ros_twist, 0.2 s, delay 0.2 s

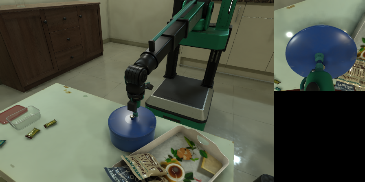R 795 -54 88, 0 0 -100, 0 100 0, 0. Camera 1283 194 548, -76 -38 -52, -46 89 2

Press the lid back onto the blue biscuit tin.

twist: {linear: {x: 0.001, y: -0.006, z: 0.010}, angular: {x: 0.00, y: 0.00, z: 0.00}}
gripper: {position: 0.000}
